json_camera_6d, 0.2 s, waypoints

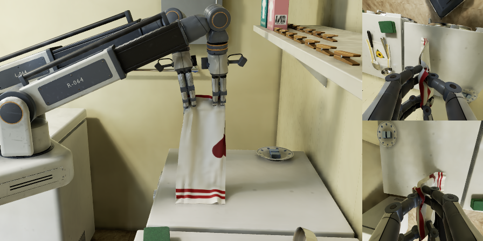R 110 -63 1171, 6 89 46, 5 46 -89, 0, tips 0 -7 147, 12 6 148, -12 6 147. L 25 -57 1168, 18 98 5, -1 -5 100, 0, tips 0 8 147, 12 -8 148, -12 -7 148. Camera 575, -1 -96 -28
{"right": {"position": [0.110, -0.063, 1.171], "rotation": [0.997, -0.073, 0.022, 0.053, 0.455, -0.889], "gripper": 0.000, "thumb": [0.000, -0.007, 0.147], "index": [0.012, 0.006, 0.148], "middle": [-0.012, 0.006, 0.147]}, "left": {"position": [0.025, -0.057, 1.168], "rotation": [-0.984, 0.177, 0.002, -0.007, -0.053, 0.999], "gripper": 0.000, "thumb": [0.000, 0.008, 0.147], "index": [0.012, -0.008, 0.148], "middle": [-0.012, -0.007, 0.148]}}

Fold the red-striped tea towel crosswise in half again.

{"right": {"position": [0.107, -0.050, 1.218], "rotation": [0.999, -0.032, 0.034, 0.045, 0.467, -0.883], "gripper": 0.000, "thumb": [0.000, 0.006, 0.142], "index": [0.012, -0.005, 0.144], "middle": [-0.012, -0.001, 0.144]}, "left": {"position": [0.021, -0.044, 1.214], "rotation": [-0.993, 0.117, -0.009, -0.021, -0.096, 0.995], "gripper": 0.000, "thumb": [0.000, -0.004, 0.142], "index": [0.012, 0.002, 0.145], "middle": [-0.012, 0.000, 0.145]}}
